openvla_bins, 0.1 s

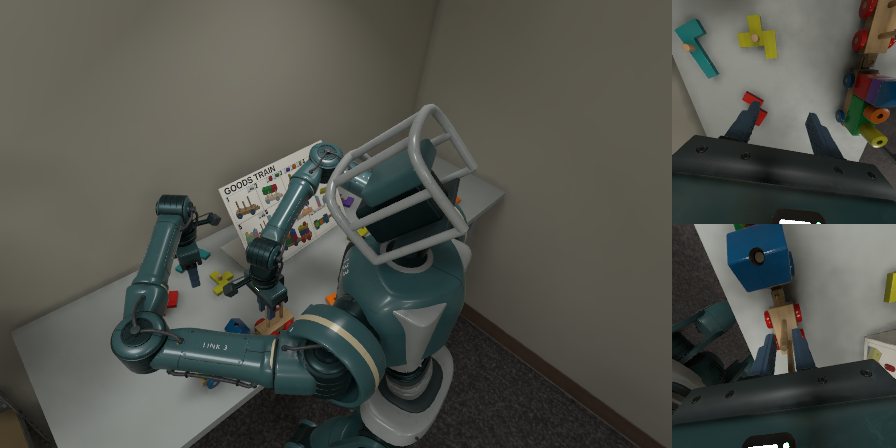R -175 220 992, -8 74 66, -70 -51 49, 23. L -366 122 988, -8 74 66, 51 60 -62, 65. Base. Camera 938, 8 -75 -66

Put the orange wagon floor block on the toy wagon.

131 115 120 128 131 131 65 128 128 128 128 128 128 150 128 128 128
